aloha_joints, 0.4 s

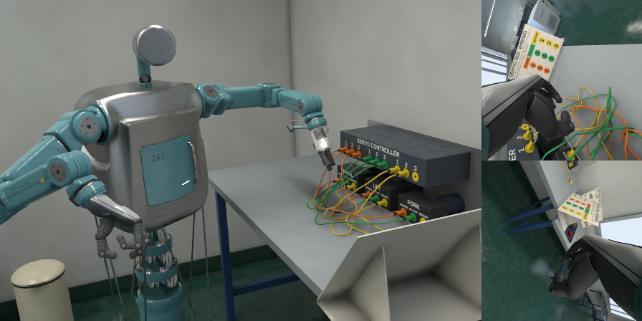R joints 16 64 5 114 67 -71 -41, 484 -427 212, 35 -37 -86, 62 78 -8, 12, tips 17 28 107, 18 66 108, 6 44 74. L joints 51 84 -48 114 80 -54 -22, 460 400 185, 14 27 -95, -70 71 10, 12, tips 18 -28 106, 18 -66 108, 7 -44 74. Torso joints 318. Base. Camera 1282 -916 653, -65 71 -26, 75 66 -7
[0.892, 1.472, -0.833, 1.994, 1.402, -0.941, -0.387, 0.13, 0.018, -0.028, 0.106, 0.018, -0.066, 0.108, 0.007, -0.044, 0.074, 0.280, 1.125, 0.089, 1.997, 1.169, -1.241, -0.724, 0.13, 0.017, 0.028, 0.107, 0.018, 0.066, 0.108, 0.006, 0.044, 0.074, 0.318, 0.000, 0.000, 0.000]

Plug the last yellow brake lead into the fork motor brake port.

[0.830, 1.569, -0.859, 2.067, 1.498, -0.755, -0.406, 0.13, 0.018, -0.027, 0.107, 0.018, -0.067, 0.107, 0.007, -0.044, 0.074, 0.281, 1.125, 0.088, 1.997, 1.168, -1.242, -0.723, 0.13, 0.017, 0.027, 0.106, 0.018, 0.066, 0.108, 0.006, 0.044, 0.074, 0.318, 0.000, 0.000, 0.000]
